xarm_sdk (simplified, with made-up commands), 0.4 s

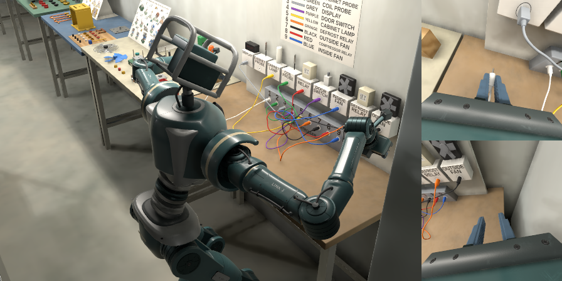R 476 -381 245, 69 14 -71, 21 -98 0, 30. L 546 586 121, 69 4 -72, 5 -100 0, 12. Base. Camera -545 -1106 1021, 43 73 -53, 85 -53 -4
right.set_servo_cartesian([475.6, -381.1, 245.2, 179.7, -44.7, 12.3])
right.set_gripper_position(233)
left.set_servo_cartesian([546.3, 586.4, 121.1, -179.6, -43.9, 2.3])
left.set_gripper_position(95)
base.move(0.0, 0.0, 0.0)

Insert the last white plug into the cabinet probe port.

right.set_servo_cartesian([475.7, -381.2, 245.1, 179.7, -44.7, 12.3])
left.set_servo_cartesian([553.4, 494.3, 192.9, -180.3, -43.7, 0.9])
left.set_gripper_position(3)
base.move(0.2, 0.0, 0.0)
